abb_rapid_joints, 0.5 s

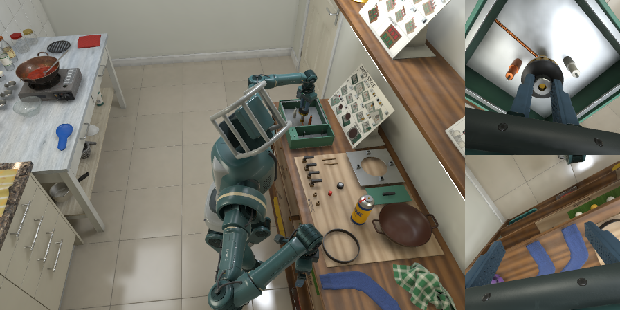R joints 44 94 -14 130 -67 111 -138, 271 -366 297, 0 0 -100, 0 100 0, 110. L joints 112 101 -114 78 -93 87 -157, 289 665 120, 0 0 -100, -70 71 0, 24. Torso joints 431. Base. Camera 139 -852 1390, -12 65 -75, 99 16 -1
T_ROB_R: MoveAbsJ [44.1,93.7,-13.7,129.9,-67.3,111.0,-137.7], vmax, fine, tool0;
T_ROB_R: g_MoveTo 110.0;
T_ROB_L: MoveAbsJ [112.2,100.5,-113.9,78.0,-93.2,87.2,-157.0], vmax, fine, tool0;
T_ROB_L: g_MoveTo 23.9;
Set_torso [430.6];
Set_base [0.0,0.0,0.0];

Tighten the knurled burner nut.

T_ROB_R: MoveAbsJ [44.1,93.8,-13.8,129.9,-67.3,110.9,-137.8], vmax, fine, tool0;
T_ROB_L: MoveAbsJ [112.1,100.5,-113.8,77.8,-93.2,87.3,-157.2], vmax, fine, tool0;
T_ROB_L: g_MoveTo 35.9;
Set_base [0.0,0.1,0.0];
